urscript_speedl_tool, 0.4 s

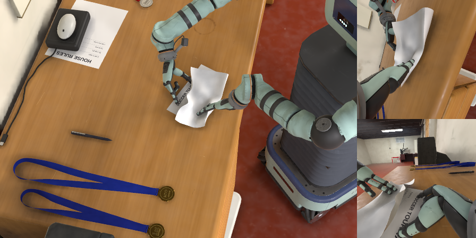R -74 1491 954, 62 67 -41, -55 0 -83, 54, tips 13 -5 104, 13 87 104, 5 37 63. L 58 1490 825, 0 92 -38, 89 -17 -41, 25, tips 47 -87 63, 22 -120 81, 4 -129 86. Camera 2253, -5 87 49, 100 6 0

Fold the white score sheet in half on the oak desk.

speedl(in_tool([0.000, 0.000, 0.000, 0.00, 0.00, 0.00]), a=5) # right
rq_move(89) # right
set_thumb([-0.002, -0.001, -0.001]) # right
set_index([0.000, 0.000, 0.000]) # right
set_middle([0.000, 0.000, 0.000]) # right
speedl(in_tool([0.004, -0.016, 0.046, 0.59, 0.16, 0.01]), a=5) # left
rq_move(176) # left
set_thumb([0.000, 0.000, 0.000]) # left
set_index([0.000, 0.001, 0.003]) # left
set_middle([0.000, 0.000, 0.000]) # left
